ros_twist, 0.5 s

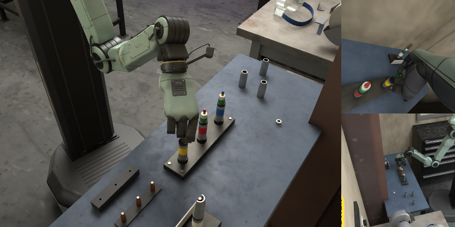R 641 17 130, 3 -6 -100, 88 -47 6, 6, tips 22 38 128, 24 71 131, 8 54 76, -13 51 67. Base. Camera 1077 -351 767, -57 43 -70, 60 80 0

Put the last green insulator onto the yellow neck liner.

twist: {linear: {x: 0.004, y: -0.006, z: -0.003}, angular: {x: 0.00, y: 0.00, z: 0.00}}
gripper: {position: 0.000}
thumb: {thumb_x: 0.000, thumb_y: 0.000, thumb_z: 0.000}
index: {index_x: 0.000, index_y: 0.000, index_z: 0.000}
middle: {middle_x: 0.000, middle_y: 0.000, middle_z: 0.000}
ring: {ring_x: 0.000, ring_y: 0.000, ring_z: 0.000}
cmd_vel: {linear: {x: 0.000, y: 0.000}, angular: {z: 0.000}}
